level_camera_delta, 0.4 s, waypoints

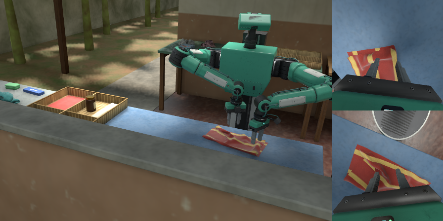R 412 822 1668, 0 100 1, 99 0 14, 45. L 494 822 1463, 0 100 0, -78 0 -63, 45. Base. Camera 903, 1 41 91, 100 -2 0

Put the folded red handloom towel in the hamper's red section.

R537500480500526500500 L492500483500551500500 B500500500
